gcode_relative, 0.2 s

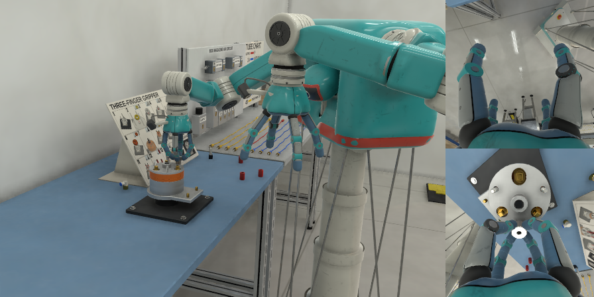R 456 -170 147, -2 1 -100, -33 -94 0, 16, tips 0 -15 122, 14 0 122, 0 14 123, -16 0 123. L 336 365 305, 0 0 -100, 0 -100 0, 126, tips 0 73 123, 73 0 123, 0 -73 123, -73 0 123. Base. Camera 637 1144 536, -22 -94 -26, -97 22 3

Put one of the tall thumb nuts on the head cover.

T1 G91 G1 X-0.3 Y0.4 Z-0.1 A0.0 B0.1 C0.5 S1.9
T1 M100 (thumb) 1.0 -18.1 12.6
T1 M100 (index) 21.5 1.0 19.4
T1 M100 (middle) 2.0 22.9 19.9
T1 M100 (ring) -23.7 0.0 21.1
